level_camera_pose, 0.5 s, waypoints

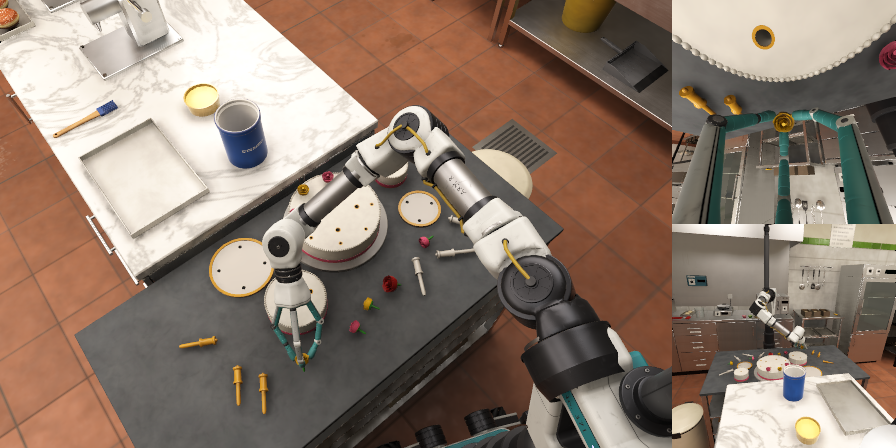R -117 1191 349, 9 75 -66, 90 -35 -27, 28, tips 0 -21 199, 18 10 199, -17 10 199. Base. Camera 1258, -3 86 51, 100 3 0
R471798337509575434590465473028t500500500i500500500m500500500 B500500500

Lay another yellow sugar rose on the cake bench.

R470808334510571430591465478013t500503499i497498499m502499499
